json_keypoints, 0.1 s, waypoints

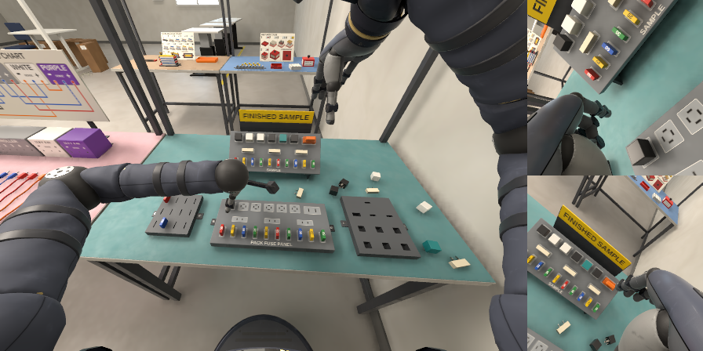R 494 -123 399, 0 0 -100, 100 0 0, 96, tips 15 -12 123, 21 106 124, 4 106 125, -13 107 122, -28 104 102. L 499 108 97, 0 30 -95, -100 3 1, 72, tips 15 12 123, 15 -106 124, 6 -44 75, -10 -40 66, -22 -39 60. Base. Head 0 45. Camera 132 0 553, 71 0 -71, 0 -100 0
{"right": {"points": [494.2, -123.2, 519.2, 436.1, -123.3, 399.2, 552.1, -123.3, 399.2], "thumb": [14.9, -12.0, 123.1], "index": [21.1, 105.7, 124.2], "middle": [3.9, 106.2, 125.3], "ring": [-12.5, 106.7, 121.6], "little": [-28.2, 104.4, 102.2]}, "left": {"points": [499.1, 72.2, 211.3, 453.5, 109.5, 97.0, 545.3, 106.3, 96.3], "thumb": [14.8, 12.1, 122.7], "index": [14.9, -106.0, 123.5], "middle": [6.0, -43.6, 74.9], "ring": [-10.1, -40.0, 66.0], "little": [-21.6, -38.8, 59.6]}, "base": [0.0, 0.0, 0.000], "head": [0.002, 0.786]}

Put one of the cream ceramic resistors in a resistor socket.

{"right": {"points": [494.0, -123.2, 519.3, 436.0, -123.2, 399.3, 552.0, -123.2, 399.3], "thumb": [14.9, -11.9, 123.1]}, "left": {"points": [499.1, 72.1, 212.1, 453.6, 108.7, 97.6, 546.0, 104.7, 96.9], "thumb": [14.5, 12.6, 123.1], "index": [14.8, -106.0, 123.7], "middle": [5.8, -43.5, 74.0], "ring": [-10.2, -40.3, 65.7], "little": [-21.3, -38.8, 59.6]}, "base": [0.0, 0.0, -0.096], "head": [-0.002, 0.786]}
